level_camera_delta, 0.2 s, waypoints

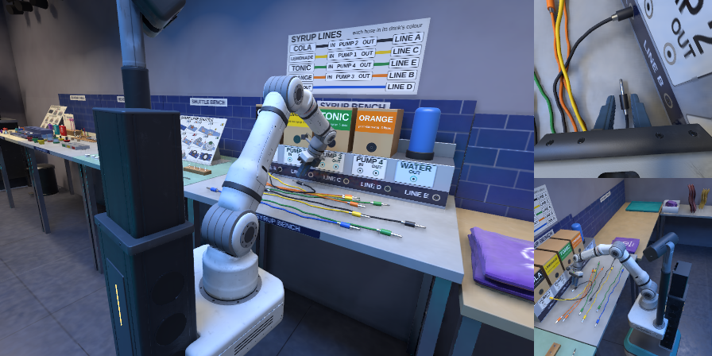R 167 293 1155, -33 87 37, 74 0 67, 23. Base. Camera 348, 1 27 96, 100 -4 0

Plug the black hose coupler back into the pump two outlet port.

R500505500500498500500 B500500500
